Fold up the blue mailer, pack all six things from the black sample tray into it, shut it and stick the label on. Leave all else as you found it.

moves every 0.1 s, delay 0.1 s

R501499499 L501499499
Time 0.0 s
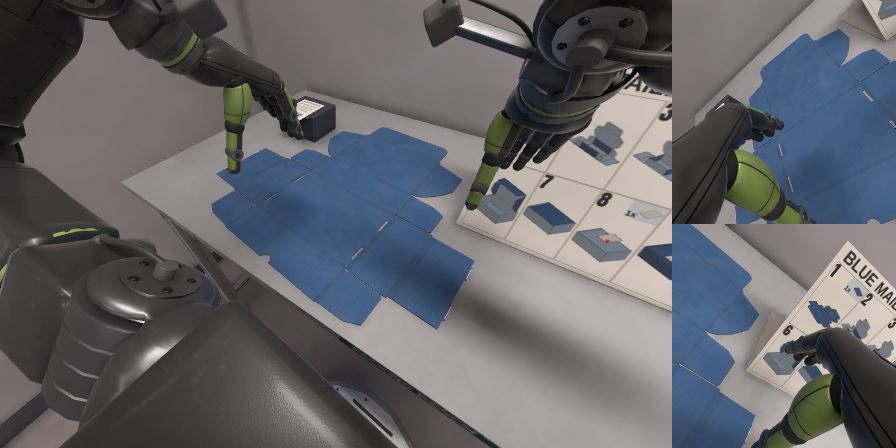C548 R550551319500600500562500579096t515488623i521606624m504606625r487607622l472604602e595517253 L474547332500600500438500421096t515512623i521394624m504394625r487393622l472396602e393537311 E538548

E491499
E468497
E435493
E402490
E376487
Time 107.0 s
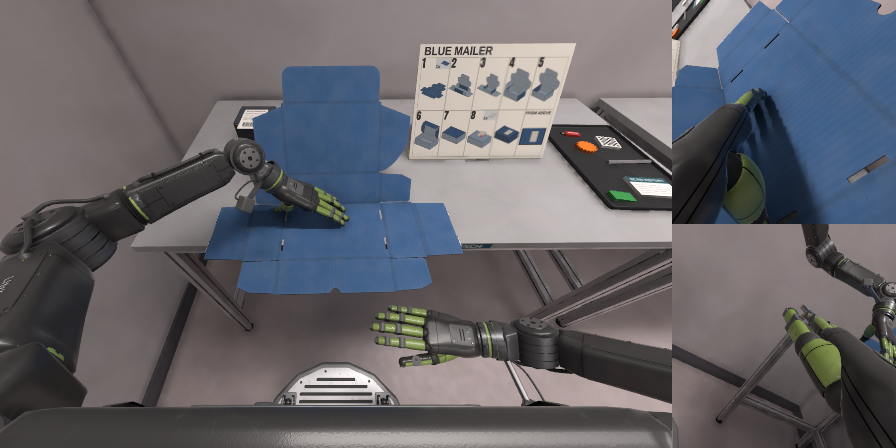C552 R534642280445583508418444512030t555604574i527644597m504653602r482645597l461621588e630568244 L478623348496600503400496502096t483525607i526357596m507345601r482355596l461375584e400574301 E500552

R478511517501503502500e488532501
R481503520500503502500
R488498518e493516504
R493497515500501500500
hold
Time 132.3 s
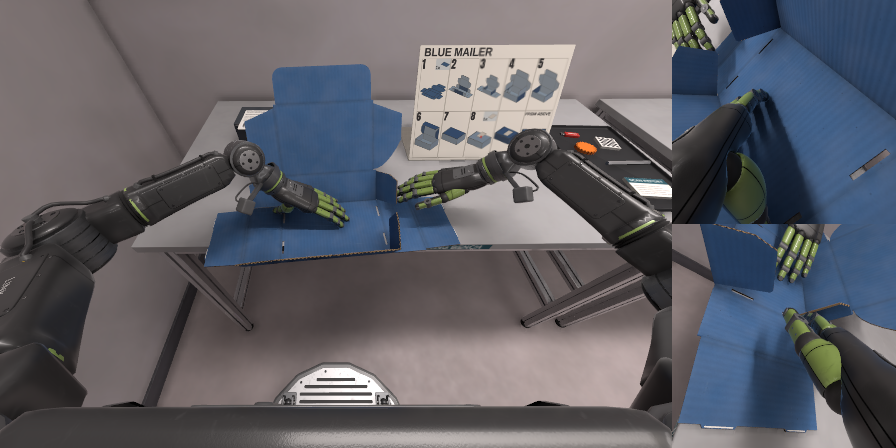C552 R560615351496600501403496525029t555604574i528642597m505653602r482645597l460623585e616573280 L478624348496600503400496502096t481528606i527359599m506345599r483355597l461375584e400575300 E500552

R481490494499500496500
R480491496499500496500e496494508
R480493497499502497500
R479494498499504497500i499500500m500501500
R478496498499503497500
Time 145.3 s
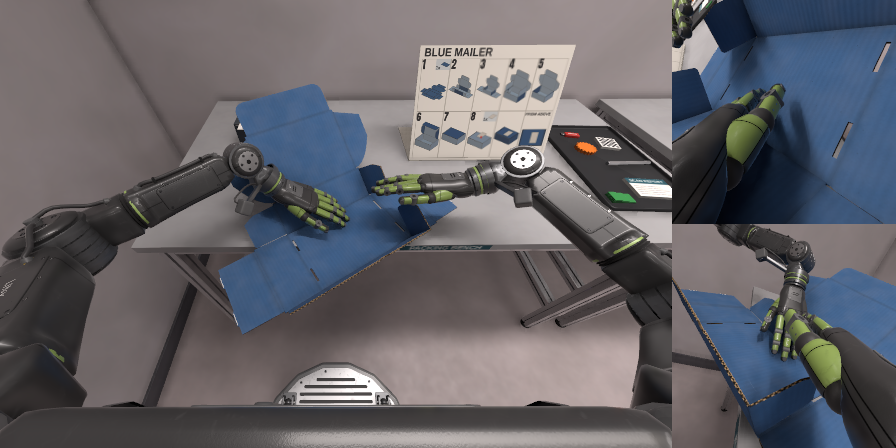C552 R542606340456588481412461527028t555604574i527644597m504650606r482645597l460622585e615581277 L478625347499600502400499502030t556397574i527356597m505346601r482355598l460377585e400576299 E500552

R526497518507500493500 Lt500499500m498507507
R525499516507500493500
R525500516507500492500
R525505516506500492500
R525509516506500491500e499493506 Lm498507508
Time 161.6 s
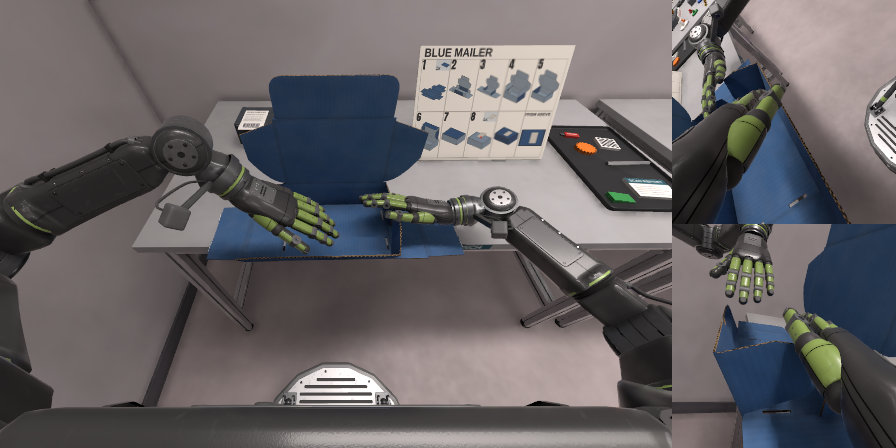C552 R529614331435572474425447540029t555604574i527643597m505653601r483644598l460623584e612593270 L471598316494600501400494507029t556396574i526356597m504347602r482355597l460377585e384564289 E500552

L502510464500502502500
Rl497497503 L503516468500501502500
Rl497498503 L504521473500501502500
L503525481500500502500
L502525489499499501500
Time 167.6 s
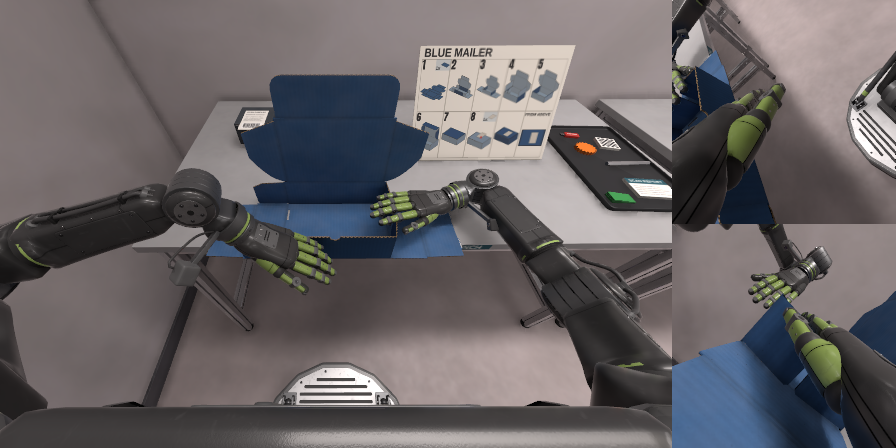C552 R536622341438577485427437474030t555604574i528645596m505653601r483644598l460623585e597595287 L467613306490599500401490504029t556396574i526356597m504347602r482355597l460377585e378567280 E500552

Ri502494506 L474505492500495497500
Rl499497503 L473505492500494497500
Ri501492508l499497503 L473505492500492496500
L473504493501490496500
R499508498i501494506l499497504 L473504494501489496500
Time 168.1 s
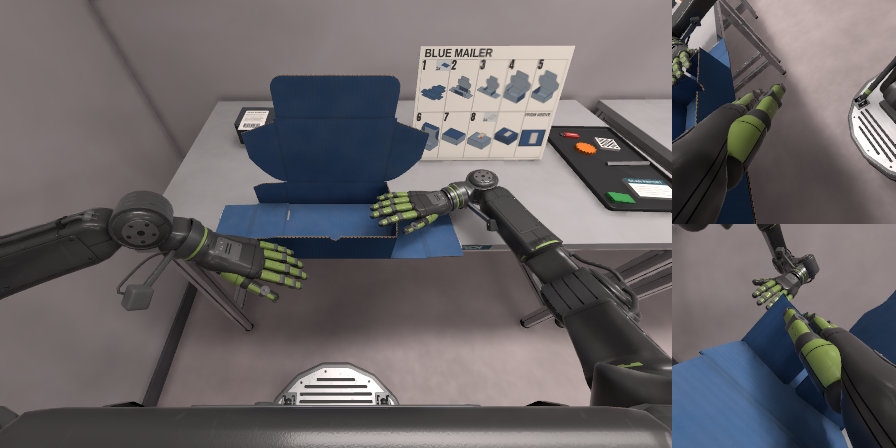C552 R536623341438577485427437474029t555604574i527642598m505653601r483644598l460623584e597595287 L455616302496600500400496493029t556396574i526356597m504347602r482355597l460377585e369563263 E500552

Rl499498503 L472504495500490496500
Rl499497504 L473504495500490495500
L472503498501490495500
Rl499496504 L472502503501491496500
L475502508501491496500
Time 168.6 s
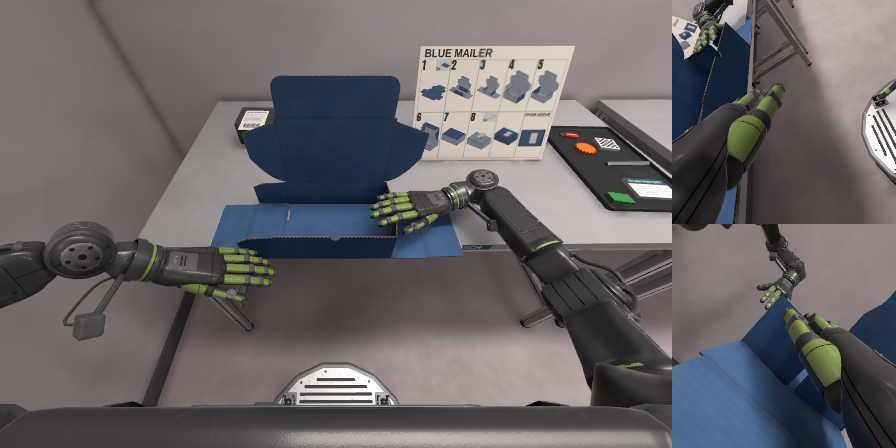C552 R536622341438577486427437474028t555604574i527640599m505653601r483644598l460624584e598595287 L438618299505600502404506472029t556396574i526356597m504347602r482355597l460377585e364550240 E500552

Ri502497504l499496504 L481502510501491496500
Ri502497504 L489500517500494499500
Ri502497504 L497498524499499503500
Ri502497503 L501496528498503506500r500501501
Rl500497503 L502494529498504506500r500499500
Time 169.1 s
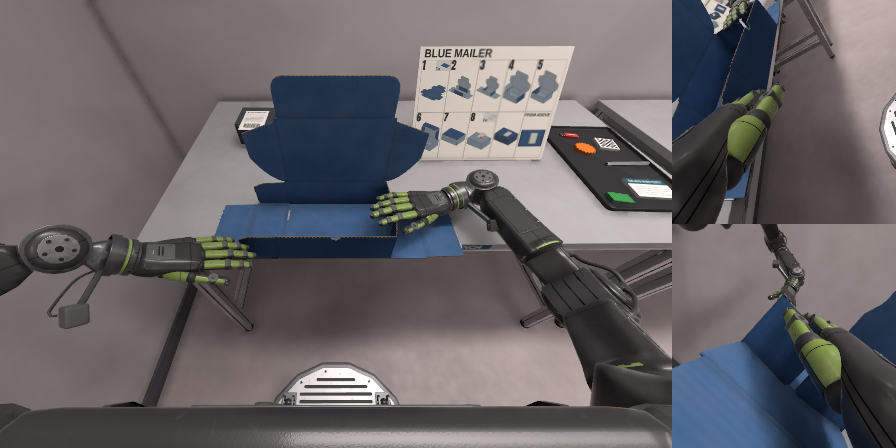C552 R536622341438577485427437474029t555604574i527643597m505653601r483644598l459622586e597595287 L431618307508600503407508463029t556396574i526356597m504347602r483356597l460377585e364551240 E500552

L501493528498504506500
Rl500497504 L501492527498503506500r498500500
Ri502497504l500498503 L502492526498504506500r498499499
L503492525498505506500
L505491522499506506500r498499499e510505531
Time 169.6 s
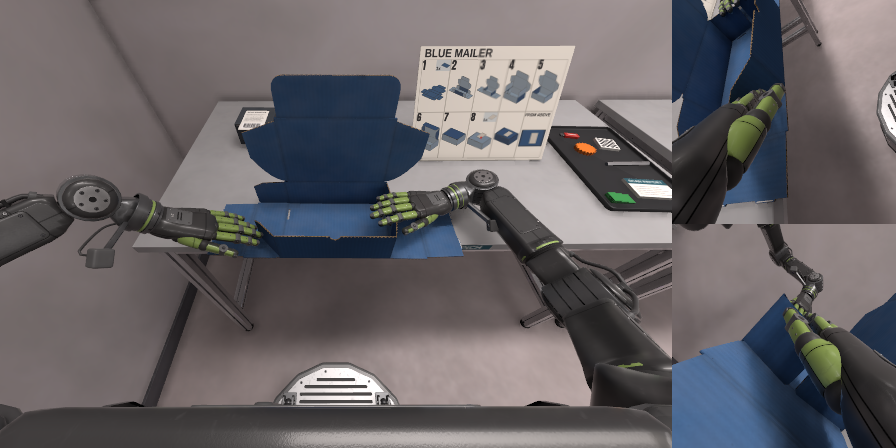C552 R536622341438578486427437474029t555604574i527643597m505653601r483644598l460623585e598595287 L431615321497600499405496470029t556396574i526356597m504347602r483356598l460377585e367559257 E500552

L508491518499508507500r500499499
L511491515499509507500m499499499
L515492515499509506500
Rl500496505 L517493515499509507500m499498498
L517493515499509507500
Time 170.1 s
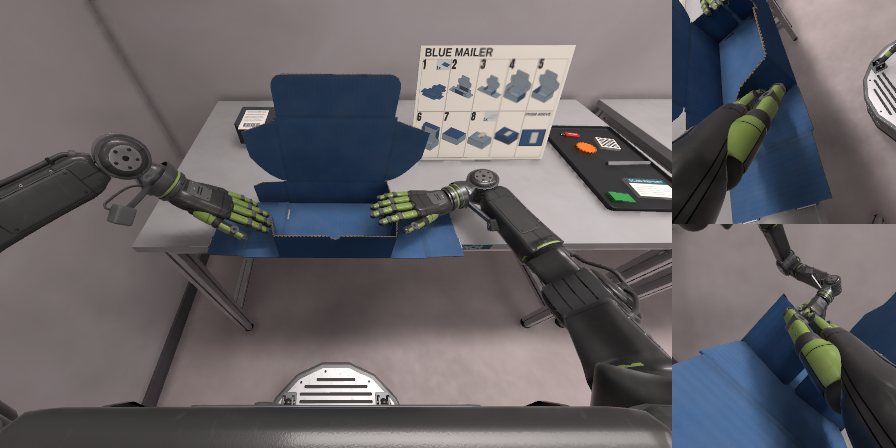C552 R536622341438577486427437474030t555604574i527644596m505653601r483644598l460623585e598595286 L435610331485599498402484485029t556396574i526356597m505348603r482353596l460377585e374562273 E500552

Ri501495505l500496505 L519494516500508507500m499497497
Ri501496505l500495505 L521495518500507507500m499497496
Rl500495506 L524495516500507507500m499497496
L525495512500508507500m499497496
Ri501497504l499497503 L525493505501508507500m500499499
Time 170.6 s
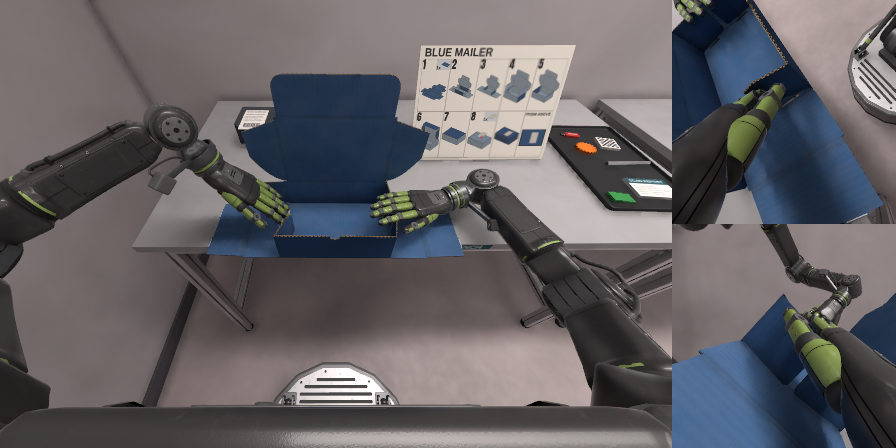C552 R536622341438577486427437473030t555604574i527645595m505653601r483644598l460623586e598595286 L445607340471596500404471501029t556396574i526357597m504346601r482353596l460377585e385562290 E500552

Ri500496504 L523492499501507507500m500501502
Ri500496505 L517493495501505506500i501499499
Rl500495505 L511494494500504504500m501502502
Ri500497503l500496504 L506496495500503502500
Ri500493506l500495504 Li501499498
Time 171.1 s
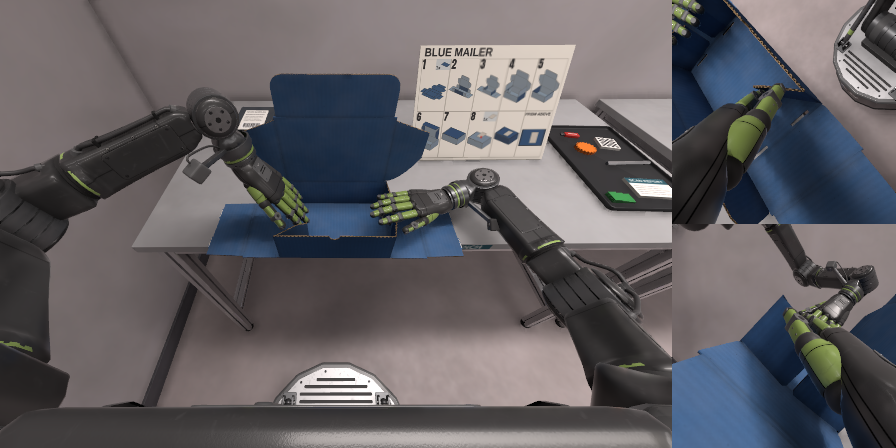C552 R536621341438577487427437473030t555604574i527644596m505653601r483644598l460623585e598595286 L455604340461592505409460511029t556396574i526357597m504346602r482353596l460377585e394560299 E500552

Rl500497503 Li501499498
Ri501498501 L500500500500500500500
Ri501499501
Ri501500500l500496503 Li501500500
Rl500496503
Ri500501500l500496503 L503498497500501501500
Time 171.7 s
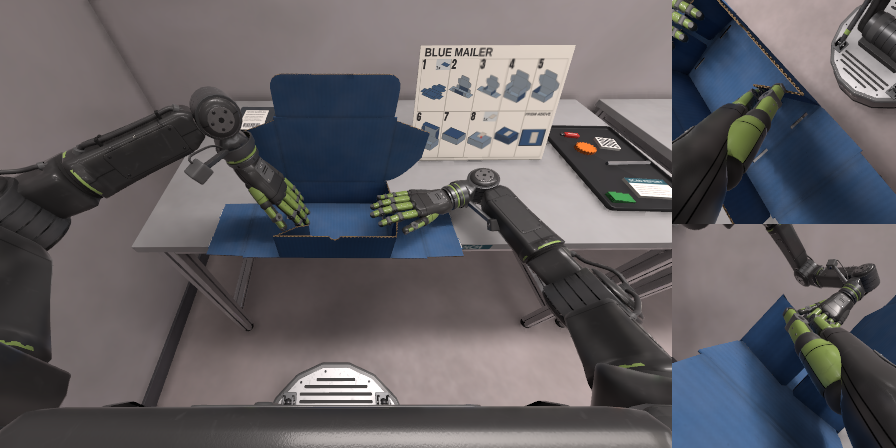C552 R536621341438577487427437472027t555604574i527639600m505653601r483644598l460623585e598595286 L455604340460591505409460512029t556396574i527356596m505347602r482353596l460377585e395560300 E500552

R499511498497500497500l500497501 L506495494500503503500i501501501
Rl500498501 L507494491501504504500
Ri500501499l500499499 L507495490501503504500
R499508498l500498500 L507497488500503503500i501500501
L507498487500502502500
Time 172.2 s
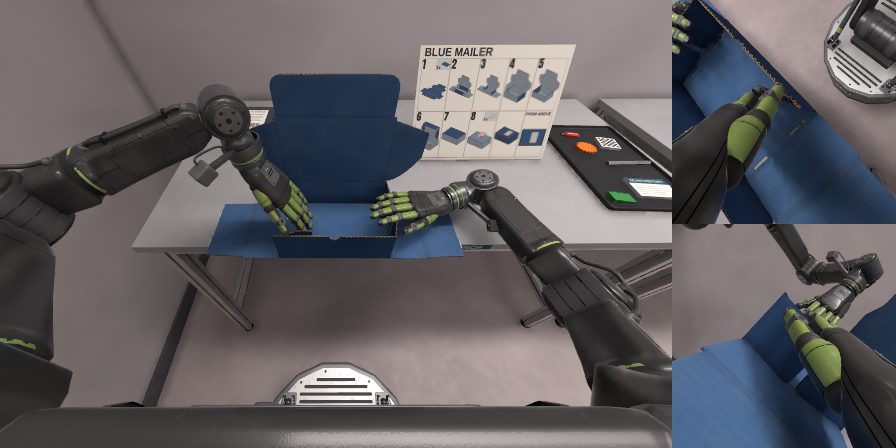C552 R536623341438578486427437473030t555604574i527646594m505653601r483644598l460622584e597595286 L458602336456589508412455516029t556396574i527357597m505347602r482353596l460377585e396558301 E500552

Ri501497504l500498501 L504499491i501499499
Ri501494507l500499501 L501499496
R499506499500500498500i501494508 Li501499498
Ri500493509 Li501498498
Rl500499502
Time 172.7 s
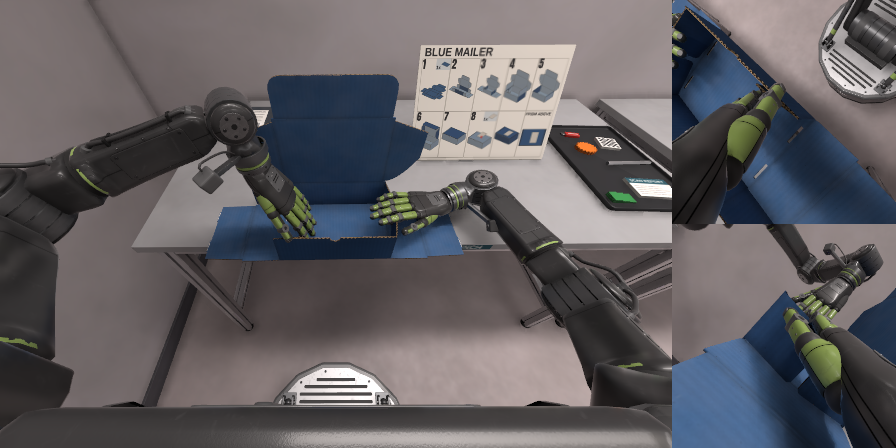C552 R536623341439578486427437473031t555604574i527647592m505653601r483644598l460621584e597595286 L460601333454588509413453517029t556396574i527358598m505347602r482353596l460377585e397558301 E500552

Ri501493508 L500499499500501500500
Ri501493509l499500502
Ri501493509 Li501500500
L499500503500499499500i501501500
Ri500491511l500498503 L496501508500498498500
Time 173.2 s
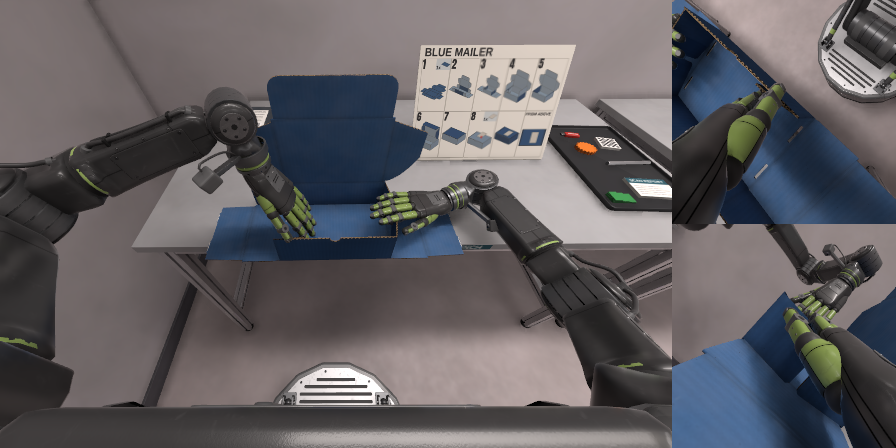C552 R536622341438577486427437473031t555604574i527647593m505653601r483644598l460623584e597595286 L460601333454588509413453517029t556396574i527356597m505347602r482353596l460377585e397558302 E500552

Ri500490511 L490502513499497496500i501499499e495499496
Ri500489512l500498503 L486504516499496495500i501498498
R498509498l500499502 L482506515499495493500
L480507511499494492500i500499498
L477507506500492492500i500498498
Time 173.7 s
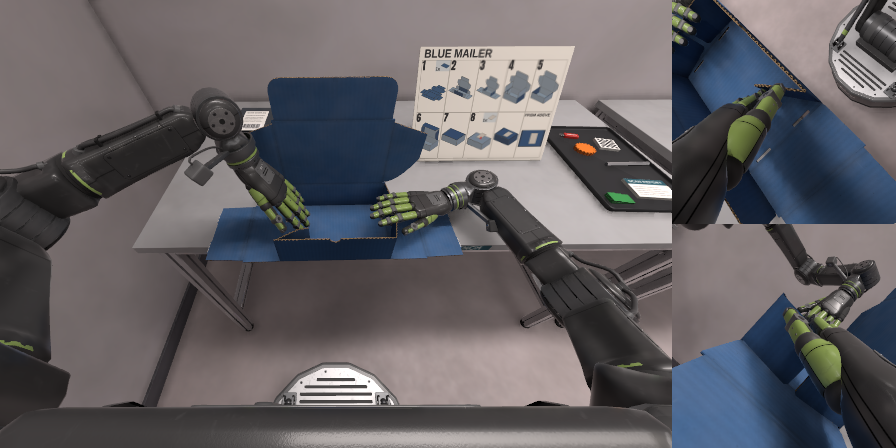C552 R536623341438577486427437473029t555604574i527643598m505653601r483644598l460624584e597595286 L453605340462592504408462511029t556396574i527357598m505347602r482353596l460377585e392561297 E500552

Rl500499502 L476507499500492492500i500499498
L476506491500493493500i500498498
L478505485500493493500i500500499
Ri501495506l501497504 L477505486500493493500i499500500
Rl501496505 L475504493500494494500
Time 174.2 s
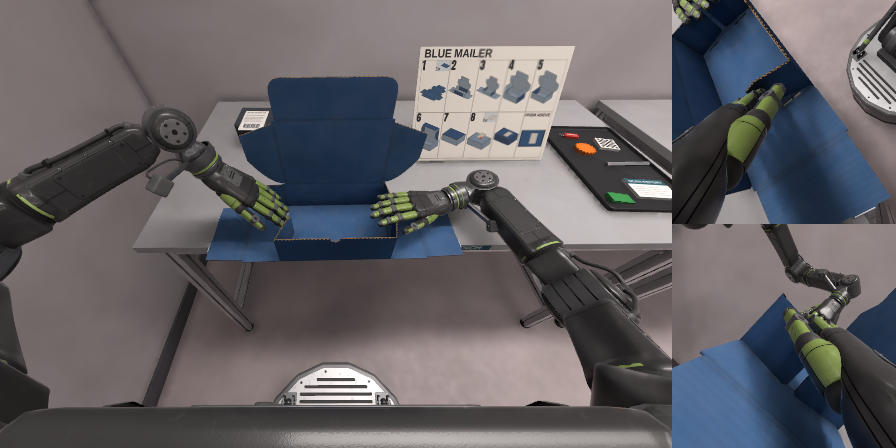C552 R536623341438577487427437473029t555604574i527642598m505653601r483644598l460625582e597595286 L442608338474597500403474499030t556396574i527356596m505347602r482353596l460377585e382563286 E500552

Ri501495505 L474504502500495495500
Ri500495505l500496504 L474504508500496496500
Ri500495505l500496504 L475505513500496497500
Rl500497503 L477504518500496497500
Ri500497503l500496504 L479504520500497497500
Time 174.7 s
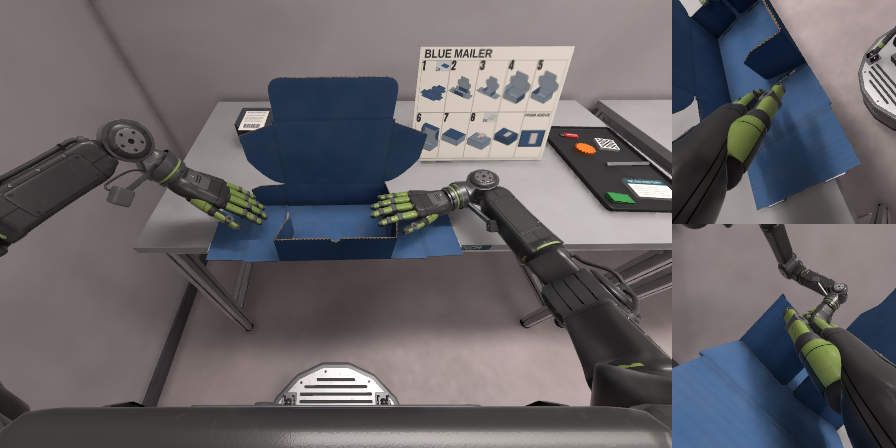C552 R536622342438577488427437473028t555604574i527641599m505653601r483644598l460624584e598595286 L429611339484599498402484489029t556396574i526356597m505347602r482353596l460377585e376564277 E500552

Ri501498502l500497503 L482505521501498497500
Rl500496504 L485506523501498498500
Rl500497502 L486506524500499498500e509501514
Ri500499501l500496503 L488506526500499498500
Rl500497502 L491506527501498499500
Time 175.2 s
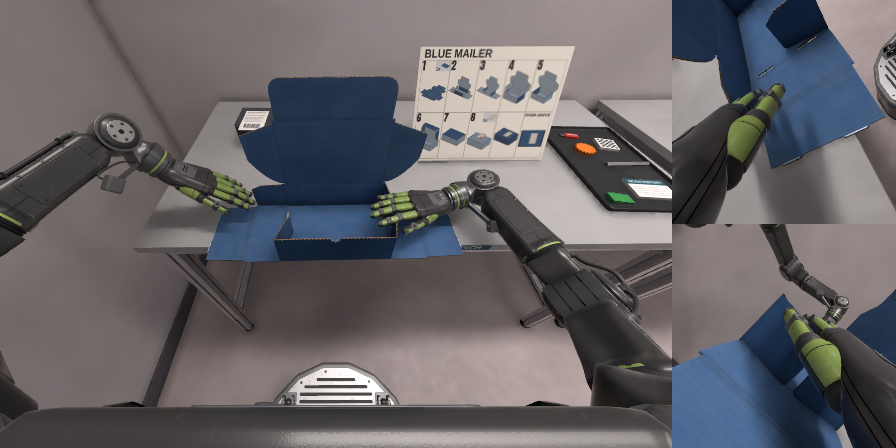C552 R536622342438577488427437472028t555604574i527641599m505653601r483644598l460623585e598595286 L419614351490599498402489485029t556396574i526356597m505347602r482353596l460377585e379565281 E500552

Ri500500501l500496502 L497505526501498499500
Rl500498501 L503504525501499499500
Ri501499502l501499499 L506504521501499499500
Ri501496505l501500498 L507503515501499499500
Rl500501498 L504501508
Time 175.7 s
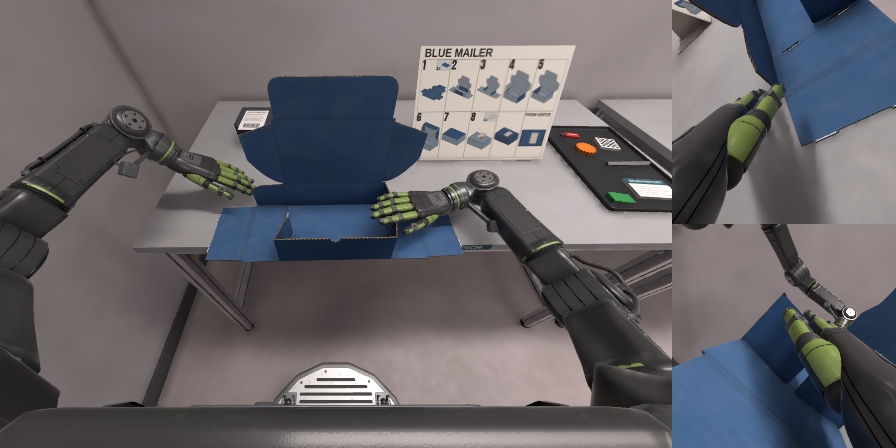C552 R536623341438577486427437473032t555604574i527648591m505653601r483644598l460622585e597595286 L418617365493600498402492482029t556396574i526356597m505347602r482353596l460377585e387567291 E500552

Ri500494508l500503497
Ri500493509l500500501 L501499500
Ri500492509
Ri500492510
R499509498500500497500i500491510l500498502 L503499499
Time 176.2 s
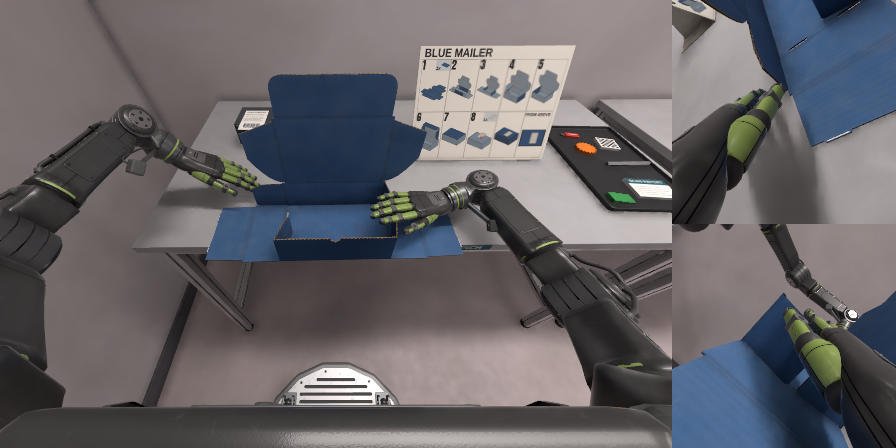C552 R536623341438577485427437474032t555604574i527648591m505653601r483644598l460623584e597595286 L419617367493600499402493482029t556396574i526356597m505347602r482353596l460377585e389567293 E500552

R499511498i500491509l500499502 L506499499500499500500
R499511498i500491509l500501500 L510499497500498500500
Ri500490510 L513499494500498500500
R499511498500500496500i500491509l500499501 L513499489500498500500
Ri501491509l500498503 L509500484500497500500
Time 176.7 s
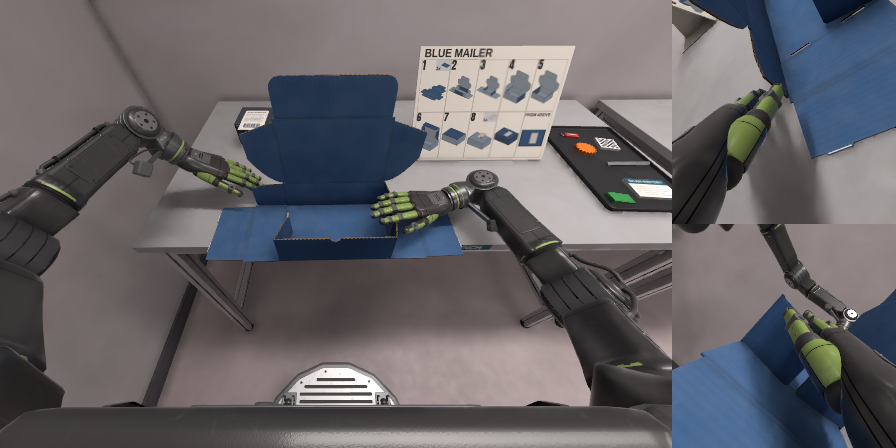C552 R536622341438577485428436474031t555604574i527647593m505653601r483644598l460623584e597595287 L423617366493600499402493480029t556396574i526356597m505347602r482353596l460377585e389568292 E500552

Ri501491508 L504499481500495500500e484497483
Ri501492508l499498503 L502498480499494501500
Ri501494505l499498502 L503496480499493502500i501500500
Ri501494505 L504496479499493503500
Ri501494504l499496505 L506495479499493503500
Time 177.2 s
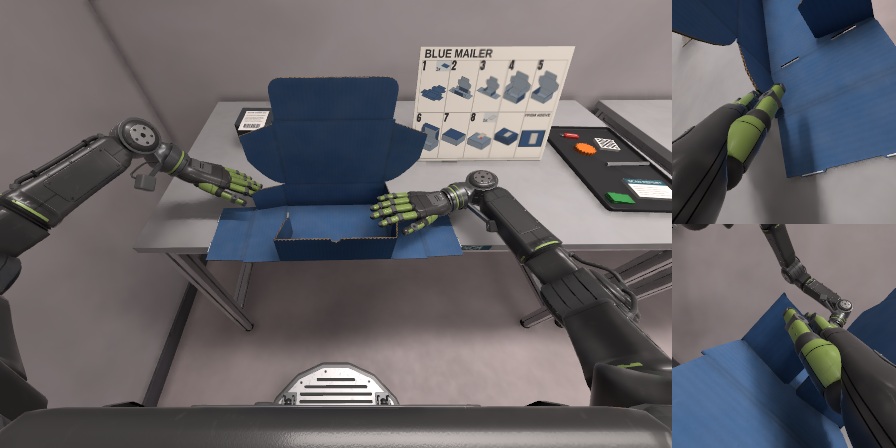C552 R536623341438577486427437473029t555604574i527642598m505653601r483644598l460625583e597596286 L426617356491600497405491470029t556396574i526356597m505347602r482353596l460377585e381567284 E500552

Ri501496503 L507494480498493503500
Ri501498503 L509493481498493504500
Ri501500501l500494507 L510492483498493505500i502500499
Ri501499502 L511492484498493505500
Rl500493507 L512492484497493504500
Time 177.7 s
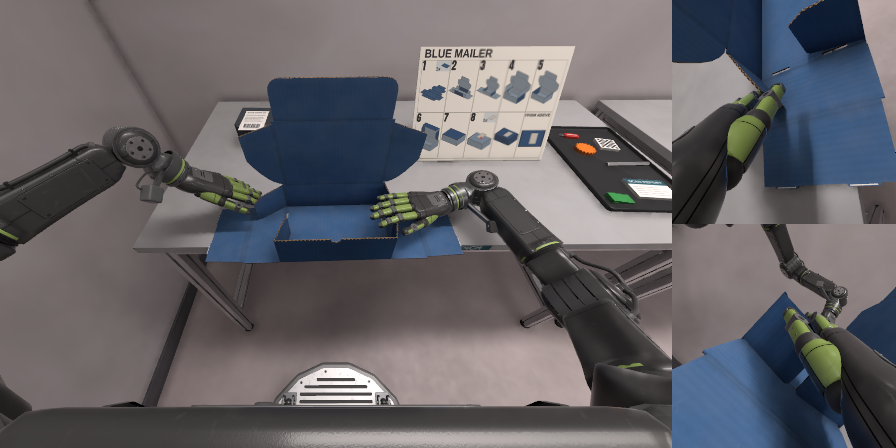C552 R536623341438578487427437473028t555604574i527641598m505653601r483644598l460624583e597596286 L430614345483598492412482456029t556396574i526357598m505347602r482353596l460377585e376563277 E500552

Ri501499502 L513492485497493504500
L514492486497494505500i502499499
Rl500494506 L515492489497495505500i503499499
L517491492496496505500
L519491494496497506500e510494517
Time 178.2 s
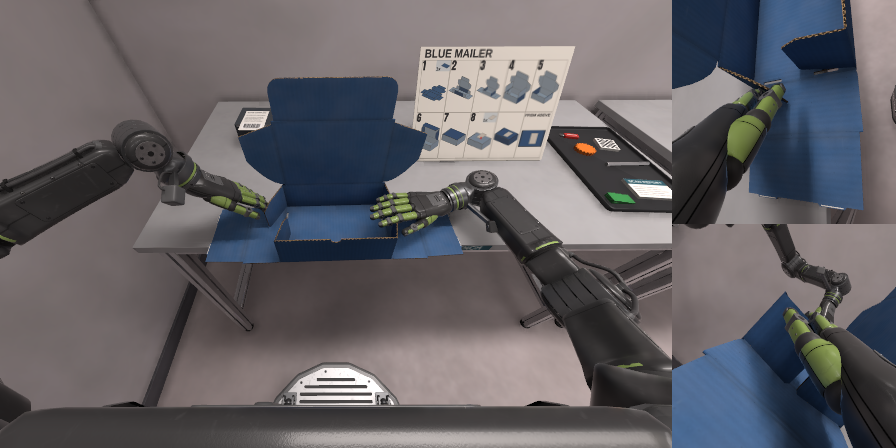C552 R536623341439578487427437473029t555604574i527643596m505653601r483644598l460622586e597596286 L436610338477596485420472448029t556396574i527357597m505347602r482353596l460377585e377562279 E500552

L519490495496497506500
Rl500496505 L519490494496497505500
L519490492497497503500i501498499
L519491492498497502500
Ri500498504l500496505 L518492492498497502500i501498498
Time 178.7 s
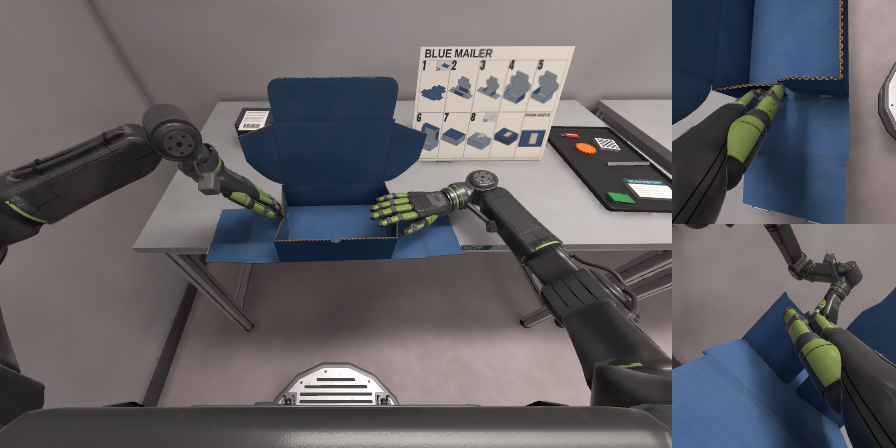C552 R536623341438578487427437473029t555604574i527643597m505653601r483644598l460622586e597596286 L446605333469592476427461444029t556396574i527357598m505347602r482353596l460377585e384559289 E500552

L518494492498497503500i501501501
Rl500496504 L519496493498496502500i501499498
Ri501496505 L521498495499496501500i499500499m500499499
Rl500497504 L520500496500497501500i499500500
L519501497500497500500i499501500
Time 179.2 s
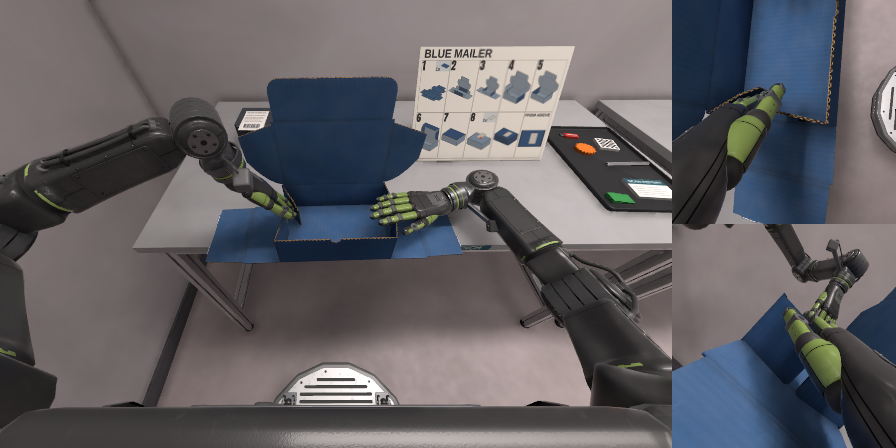C552 R536623341438578486427437473031t555604574i526647593m505653601r483644598l460621587e597595286 L455603330467590471432456441028t556396574i528359600m504348603r482353596l460377585e389559295 E500552

Ri502495506l501497504 L518502497500497500500i500497496m501498498
Ri502495506l501496504 L515503497500497500500
Ri501495506l501495506 L511503499
Ri501495506 L507501500
Rl500495506 Lr500501501
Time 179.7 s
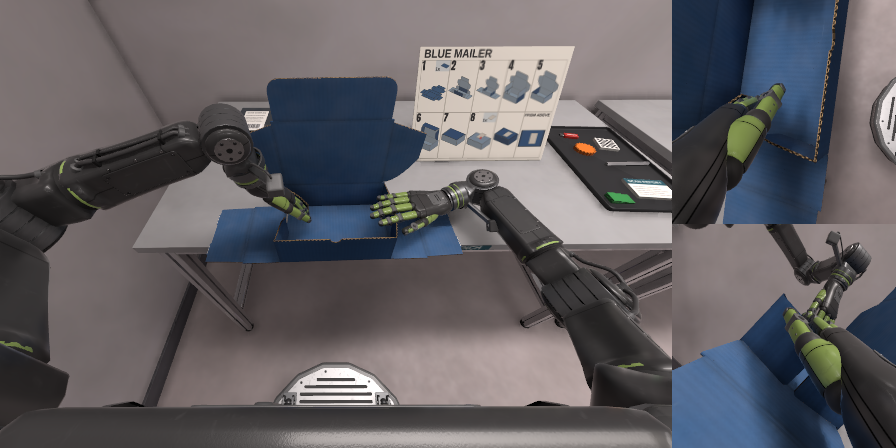C552 R536622341438577487427437472030t555604574i527644596m505653601r483644598l460624584e597595286 L464604328468590470436456437028t556396574i527360601m505346602r482354596l460377585e394560299 E500552

Ri501496505l500496505 Lm500501500
Rl500495505 Lm500500499r500500499
Lm499500500r500501500
Rl500497503 Lm499500501
Rl500497502 L500500500500499500500m499500501
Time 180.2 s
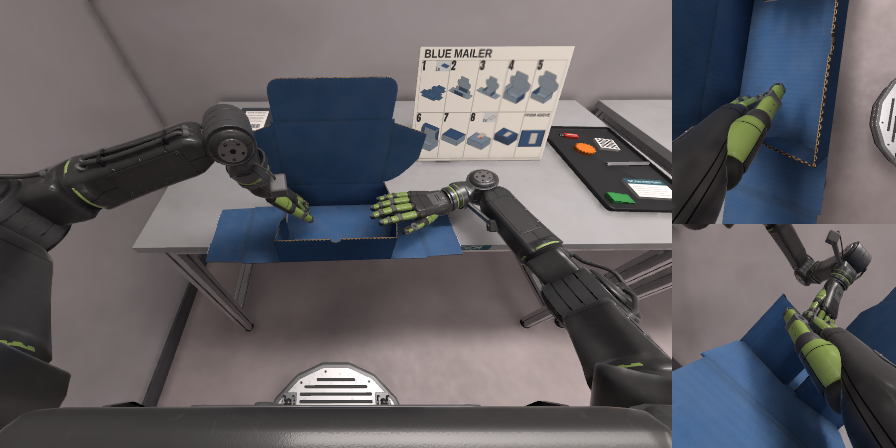C552 R536623341438577486427437473031t555604574i527647593m505653601r483644598l460621587e597595287 L465604328468590470435456437028t556396574i527360601m505347602r482355597l460377585e395560300 E500552

Ri500493508 L504500501500497499500m500500499
L509501503500496499500m500499498e506498505
Ri500492509l500499502 L512501505501495499500
Ri501491509l500499502 L513500505502494499500m500499499
Ri501491509 L511501506502494498500r501501501
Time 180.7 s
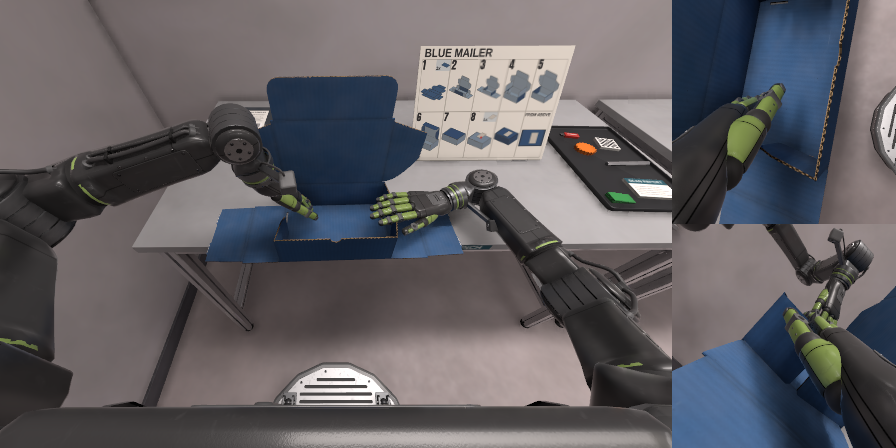C552 R536623341438577486427437473030t555604574i527645595m505653601r483644598l460622586e597595287 L468604330471590468439457434028t556396574i527360601m504347602r482356598l460377585e397559301 E500552

Ri501492508 L508502508502495498500r501501501
L505501506502496499500
Rl500496504
Lr499499500
Rl500496504
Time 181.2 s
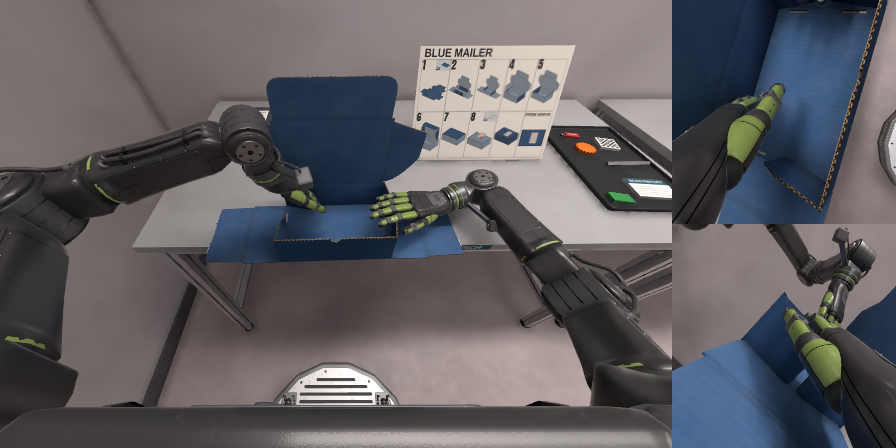C552 R536623341439578486427437473029t555604574i526642598m505653601r483644598l460622585e597595286 L472605332476592469444461427028t556396574i527360601m504347602r483358600l460377585e399560303 E500552

Rl500498503 Lr499498499
Ri501495506 Lr499497497
hold
Lr499497496
Ri501493508 Lr499500499
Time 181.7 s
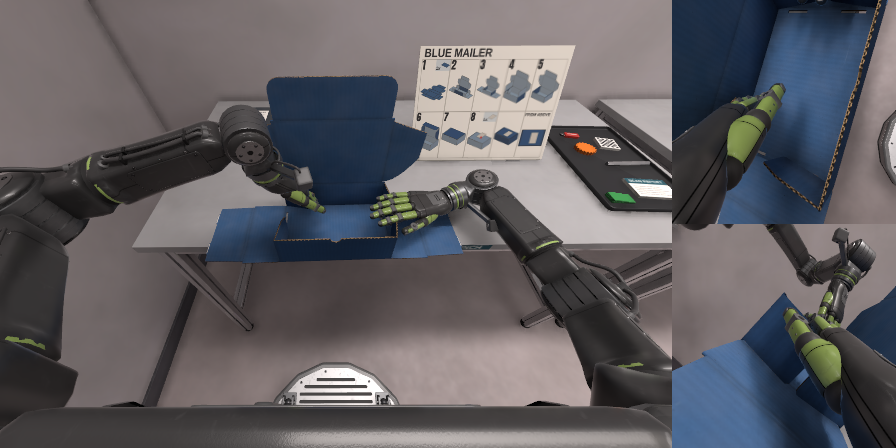C552 R536623341438578486427437473029t555604574i526643597m505653601r483644598l460623585e597595286 L472605332476592469444461427028t556396574i527359601m504347602r483356599l460377585e399560303 E500552

Ri501493507 Lr499499498
Ri502493507 Lr499498498
L498499498500501500500
Ri502495506 L495499495499503500500
L492499492499505501500r499498497
